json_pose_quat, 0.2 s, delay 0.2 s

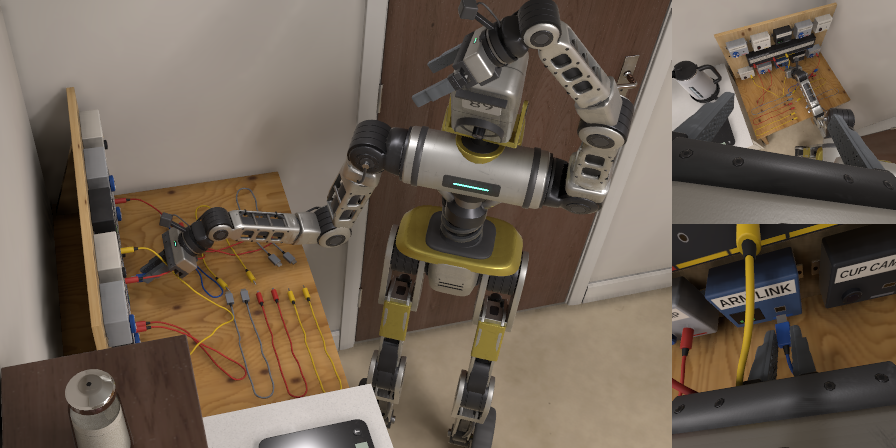R 265 -678 58, 39 -70 -60, -87 -49 0, 16. L 273 -103 735, 4 -75 -67, -99 6 -12, 110. Base. Camera 1516 1 1646, -69 -14 -71, -24 97 5
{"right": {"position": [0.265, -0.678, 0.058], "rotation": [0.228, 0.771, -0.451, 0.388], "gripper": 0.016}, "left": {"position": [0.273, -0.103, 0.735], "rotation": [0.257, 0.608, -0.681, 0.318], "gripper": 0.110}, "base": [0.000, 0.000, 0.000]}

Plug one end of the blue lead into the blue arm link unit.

{"right": {"position": [0.272, -0.691, 0.057], "rotation": [0.227, 0.771, -0.451, 0.388], "gripper": 0.000}}
